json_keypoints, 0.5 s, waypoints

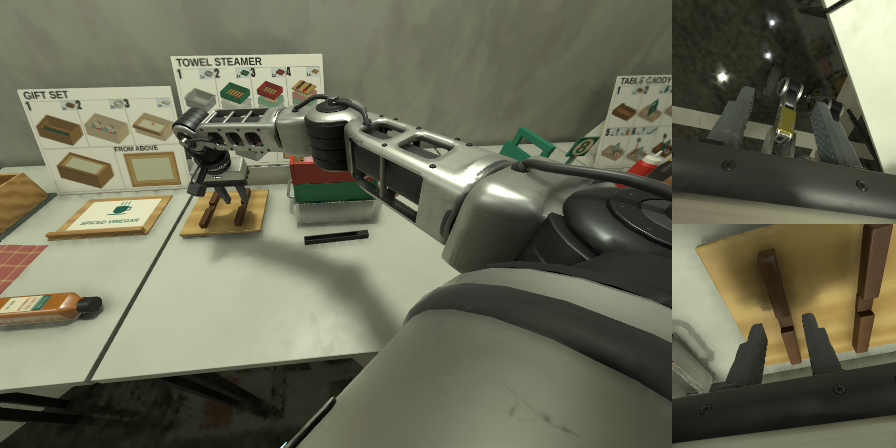R 633 -148 72, 18 -12 -98, 57 82 0, 35. L 330 265 232, 0 0 -100, 23 -97 0, 55. Base. Head -40 46. Camera 102 -52 457, 53 -45 -72, -64 -77 0
{"right": {"points": [612.1, -133.5, 189.6, 617.6, -170.2, 72.2, 649.0, -125.4, 72.4]}, "left": {"points": [329.6, 265.7, 352.4, 338.3, 228.8, 232.5, 321.3, 301.9, 232.3]}, "base": [0.0, 0.0, 0.000], "head": [-0.699, 0.800]}

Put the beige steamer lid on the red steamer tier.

{"right": {"points": [609.8, -132.1, 151.0, 615.6, -169.3, 33.8, 647.2, -124.6, 34.0]}, "left": {"points": [329.7, 265.6, 352.4, 338.3, 228.7, 232.6, 321.3, 301.8, 232.3]}}
